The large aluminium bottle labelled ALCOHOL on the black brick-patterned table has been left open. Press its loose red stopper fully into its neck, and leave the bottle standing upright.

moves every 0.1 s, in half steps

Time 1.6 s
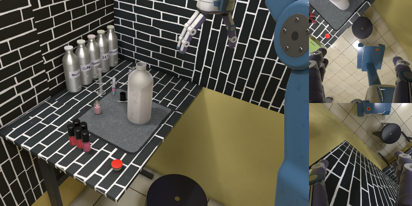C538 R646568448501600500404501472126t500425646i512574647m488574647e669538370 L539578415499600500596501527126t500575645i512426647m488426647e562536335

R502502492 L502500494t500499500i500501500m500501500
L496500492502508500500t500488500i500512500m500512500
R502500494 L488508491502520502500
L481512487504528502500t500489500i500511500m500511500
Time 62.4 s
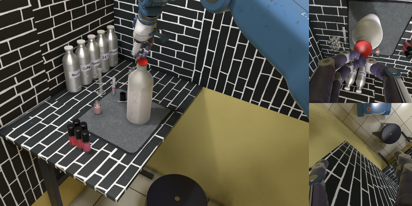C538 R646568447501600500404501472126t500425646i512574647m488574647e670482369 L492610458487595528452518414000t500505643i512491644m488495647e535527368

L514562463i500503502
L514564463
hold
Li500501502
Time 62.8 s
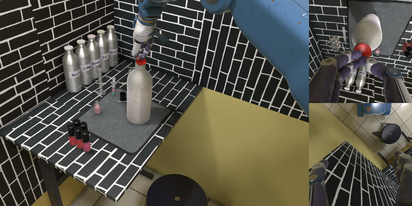C538 R647568447501600500404501472126t500425646i512574647m488574647e670482369 L492611458487595528452519414000t500506643i512494644m488495647e535527368

Li500501503
Li500502503
hold
L514558465i500499503
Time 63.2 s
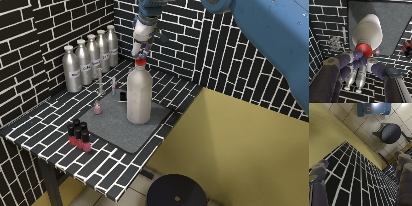C538 R647568447501600500404500472126t500425646i512574647m488574647e670482369 L492610458487595528452518414000t500508644i512497645m488496647e535527368

L515554467i500496504
L513550469
L513546471
L515544469i500495500
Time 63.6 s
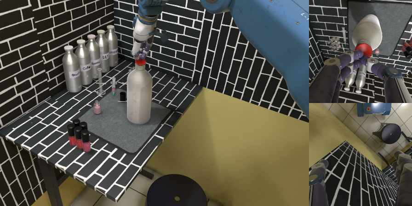C538 R646568447501600500404501472126t500425646i512574647m488574647e670482369 L492610458487595527452518414000t500509645i512497646m488496647e535527368

L515538467i500492499
L514536465i500491499
L514532465i500490500
L516528463494500498500i500493501
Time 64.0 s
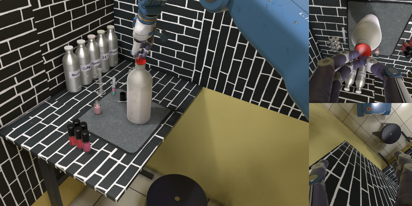C538 R646568448501600500404501472126t500425646i512574647m488574647e670482368 L492610458487596526452517414000t500507644i512488644m488496647e535527368

L518526463i500501501
L518524463i500508501
L517522467i500509501
L515520469i500509501
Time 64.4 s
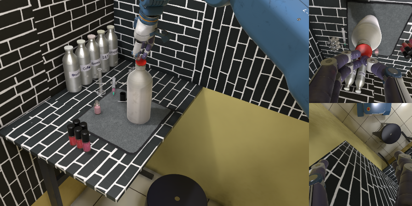C538 R646568448501600500404501472126t500425646i512574647m488574647e670482368 L492610457487595527452517414000t500509645i512494646m488496647e535524367

L513518469i500510500
L513516469i500507500
L513514469i500499499
L513512471i500496499
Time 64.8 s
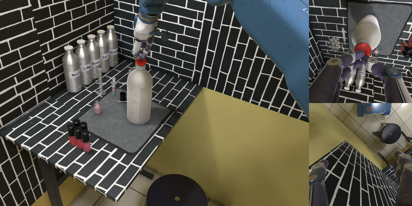C538 R646568448501600500404501472126t500425646i512574647m488574647e670482368 L492609457487595527452517414000t500509645i512499646m488496647e535523367

L513512471i500495499
L515514471
hold
hold
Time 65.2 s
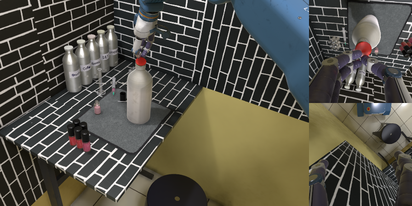C538 R646568448501600500404501472126t500425646i512574647m488574647e670482368 L492607457487595527452517414000t500509645i512495645m488496647e535522366

Li500499500
hold
hold
L513524469
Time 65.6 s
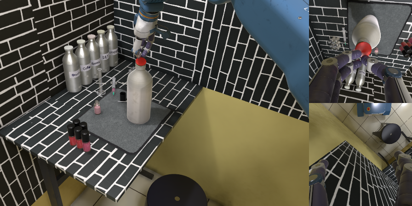C538 R646568448501600500404501472126t500425646i512574647m488574647e670482368 L492607457487595527452517414000t500509645i512494645m488496647e535522366

hold
hold
hold
L515522471494490494500t500511500i500487501m500485500
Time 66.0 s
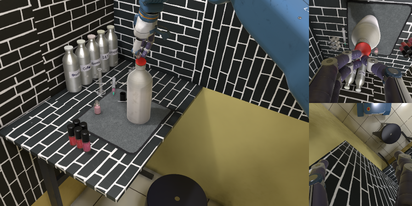C538 R646568448501600500404501472126t500425646i512574647m488574647e670482368 L492608457487595527452517414000t500509645i512494645m488496647e535522366

L515522471496482492500t500523500i500475501m500474500
L515522471496476492500t500525500i500475501
L515522469494476492500t500518500i500480500m500479500
L515522469494476490500
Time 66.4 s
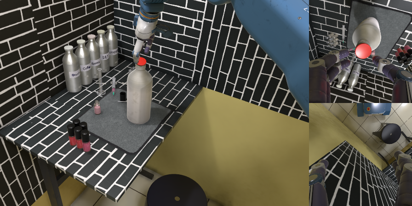C538 R646568448501600500404501472126t500425646i512574647m488574647e670482368 L492608456486596525468520407048t500534645i512468647m488469647e536523367

L515522469496476490500i500495500
L515524467494476490500
L515524467494476490500
L517526467494476490500
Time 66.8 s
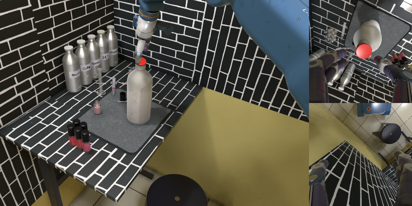C538 R646568448501600500404501472126t500425646i512574647m488574647e670482368 L492608456487596524485522404054t500536645i512465647m488465647e536524367

L518528465494476490500
L518528465494478490500
L516528465494478490500
L516528465494476490500
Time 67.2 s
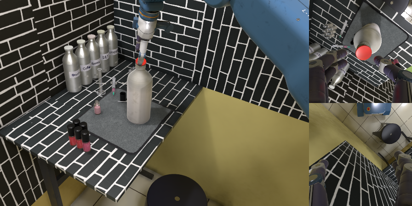C538 R646568448501600500404501472126t500425646i512574647m488574647e670482368 L493608456488596523502524403054t500536645i512465647m488465647e536524367

L516526465492476490500
L518526465492478490500
L520528463494476490500
L520530461494476490500
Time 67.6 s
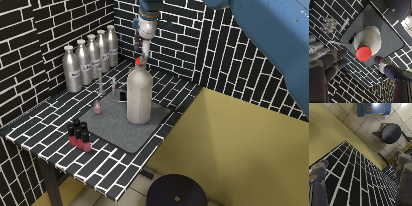C538 R646568448501600500404501472126t500425646i512574647m488574647e670482368 L493608456488597522520524405054t500536645i512465647m488465647e536525368

L518530463492478490500
L518530463492486492500
L518534463
L518540463
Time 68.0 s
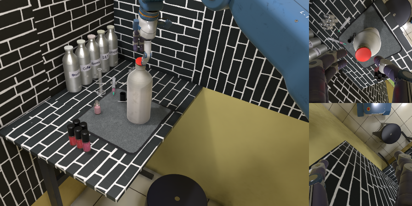C538 R646568448501600500404501472126t500425646i512574647m488574647e670482368 L493609456489597522528524407054t500536645i512465647m488465647e536526368

L518546463
L518550463
L518550463
L518548463
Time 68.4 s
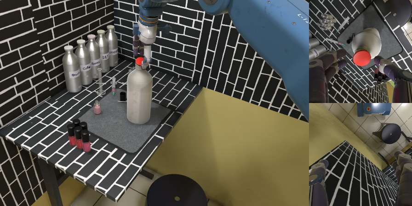C538 R646568448501600500404501472126t500425646i512574647m488574647e670482368 L493613456489597521528524407054t500536645i512465647m488465647e535528369

L518546461
L516542461
L516538461
hold
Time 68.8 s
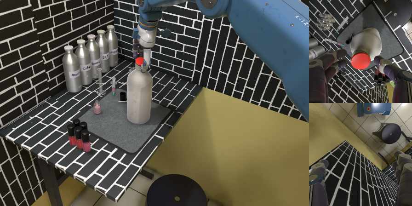C538 R646568448501600500404501472126t500425646i512574647m488574647e670482368 L493616456489597522528524407054t500536645i512465647m488465647e535530369

hold
hold
hold
hold
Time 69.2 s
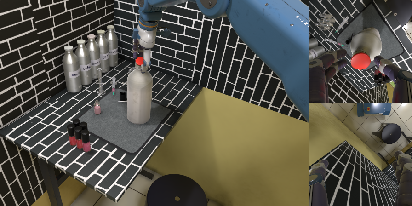C538 R646568448501600500404501472126t500425646i512574647m488574647e670482368 L493616456488597522528524407054t500536645i512465647m488465647e535530369

L518528461
hold
L518528461
hold
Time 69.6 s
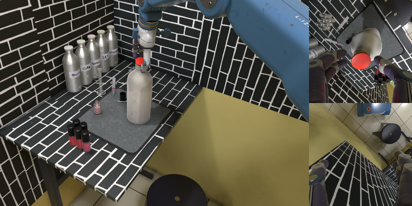C538 R646568448501600500404501472126t500425646i512574647m488574647e670482368 L493616456488597522528524407054t500536645i512465647m488465647e535530369

hold
Lt500495500i500505500m500505500
hold
L520528461t500495500i500505500m500505500
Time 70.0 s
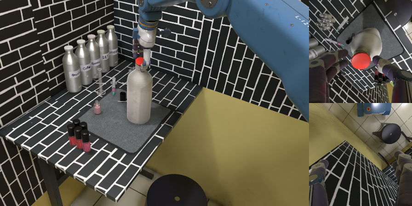C538 R646568448501600500404501472126t500425646i512574647m488574647e670482368 L493616456488597522528524407046t500532645i512469647m488469647e535530369

hold
Lt500490498i500508498m500508498
Lt500496499i500504499m500504499
L518530461t500490497i500508498m500509498
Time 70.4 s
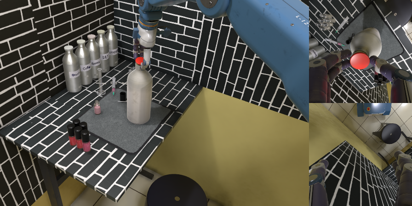C538 R646568448501600500404501472126t500425646i512574647m488574647e670482368 L493615456488597522528524407034t500526644i512474646m488474646e535529369

Lt500503501i500498501m500498501
Lt500505502
Lm500496501
L520530461t500503501
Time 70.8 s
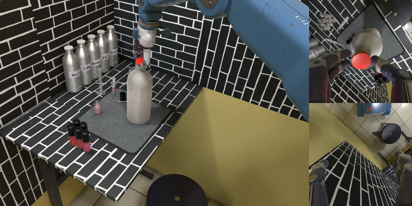C538 R646568448501600500404501472126t500425646i512574647m488574647e670482368 L493615456488597522528524407039t500529646i512473646m488473647e535530369

L520528461490500494500m500499500
L518528461t500499499
L518526461
L518528459t500499500
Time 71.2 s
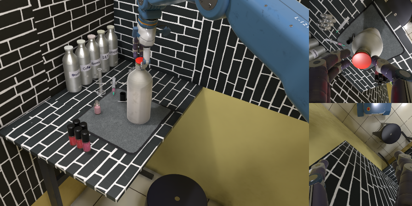C538 R646568448501600500404501472126t500425646i512574647m488574647e670482368 L493615457489597522528524407040t500529645i512472647m488472647e535531370

L520528457490500496500
L522528457
L522526459
hold
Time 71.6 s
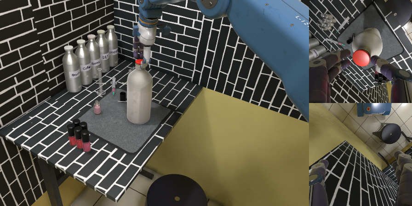C538 R646568448501600500404501472126t500425646i512574647m488574647e670482368 L493614456488597521528524407040t500529646i512472647m488472647e535530370

hold
L520530457
hold
hold
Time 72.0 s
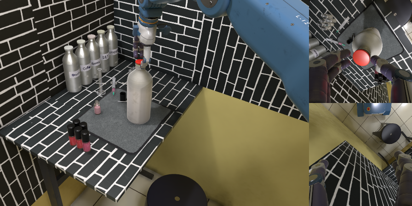C538 R646568448501600500404501472126t500425646i512574647m488574647e670482368 L493613456488597521528524407040t500529646i512472647m488472647e536529369

hold
hold
hold
L518532459
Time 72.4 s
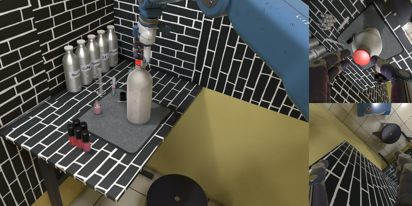C538 R646568448501600500404501472126t500425646i512574647m488574647e670482368 L493614456488597521528524407040t500529646i512472647m488472647e536529369

hold
hold
hold
L520528459
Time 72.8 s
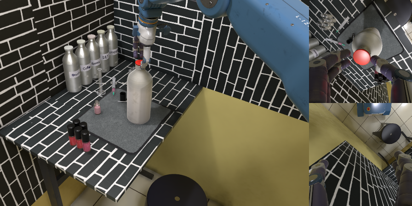C538 R646568448501600500404501472126t500425646i512574647m488574647e670482368 L493614456488597521528524407040t500529646i512472647m488472647e535530369

L520526457
L520520457
L520516459
L520516459
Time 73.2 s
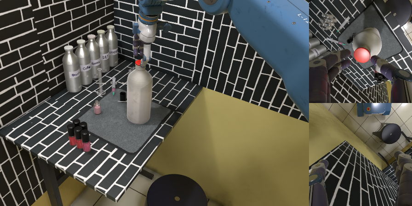C538 R646568448501600500404501472126t500425646i512574647m488574647e670482368 L493611456488597521528524407040t500529646i512472647m488472647e535528369

L520516461
L520522461
L520528461492500496500
hold
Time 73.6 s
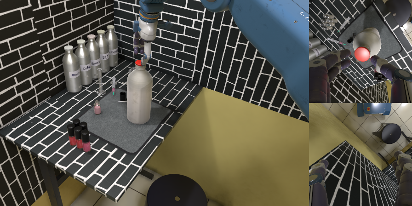C538 R646568448501600500404501472126t500425646i512574647m488574647e670482368 L493610456488597521528524407040t500529646i512472647m488472647e536527368

hold
L516530463490510498500t500494500i500505500m500505500
L516530463488520501500
L516530463488526501500t500494500i500505500m500505500
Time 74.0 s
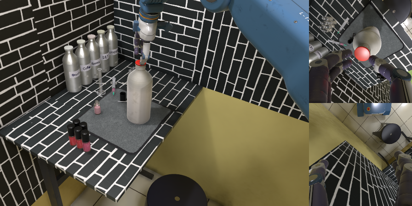C538 R646568448501600500404501472126t500425646i512574647m488574647e670482368 L493610456488597521519523405031t500524646i512476647m488476647e536527368

L516528463490526500500t500494500i500505500m500505500
L516530463490528502500t500494500i500505500m500505500
L516528463488528503500t500494500i500505500m500505500
L516530463488526501500t500494500i500505500m500505500
